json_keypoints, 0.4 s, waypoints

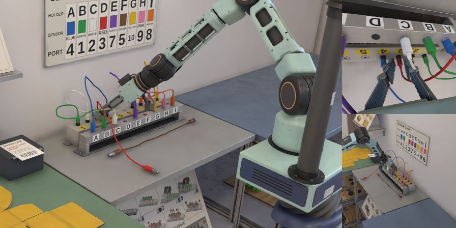R 696 107 87, 65 30 -70, -43 90 -1, 24. Base. Camera -614 1305 855, 59 -70 -39, -74 -67 9
{"arm": {"points": [618.1, 71.2, 171.5, 705.0, 87.0, 87.3, 686.3, 126.4, 86.8]}, "base": [0.0, 0.0, 0.000]}

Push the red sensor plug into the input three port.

{"arm": {"points": [611.8, 70.6, 197.8, 698.8, 85.5, 113.7, 680.3, 125.1, 112.9]}}
